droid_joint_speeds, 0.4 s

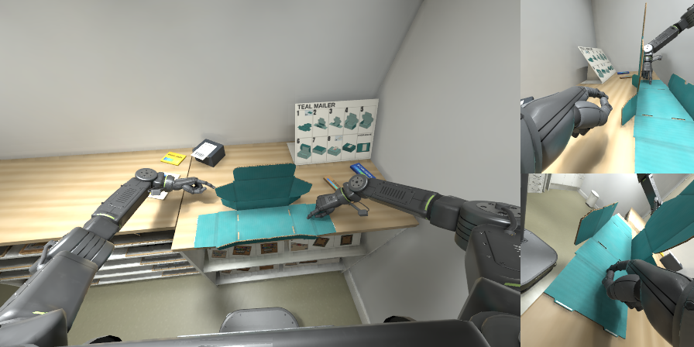R joints 60 55 -95 76 127 -49 -93, 466 -269 867, 0 3 -100, 3 100 3, 0, tips 28 65 79, 24 92 102, 4 33 54, -9 32 49, -18 31 46. L joints 43 36 -45 50 121 -74 -57, 536 203 939, -33 -57 -75, -62 73 -28, 0, tips 27 -66 80, 24 -92 102, 5 -34 54, -8 -31 49, -18 -32 45. Torso joints 842. Base. Head -3 48. Camera 130 -3 1511, 67 -4 -74, -5 -100 0

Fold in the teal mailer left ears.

[0.00, 0.00, 0.00, 0.00, 0.00, 0.00, 0.00, 1.00, 0.000, 0.000, 0.000, 0.000, 0.000, 0.000, 0.000, 0.000, 0.000, 0.000, 0.000, 0.000, 0.000, 0.000, 0.000, 0.03, -0.02, -0.05, 0.09, -0.24, 0.12, -0.37, 1.00, 0.000, 0.000, 0.000, 0.000, 0.000, 0.000, 0.000, 0.000, 0.000, 0.000, 0.000, 0.000, 0.000, 0.000, 0.000, 0.000, 0.000, 0.000, 0.000, 0.00, 0.00]
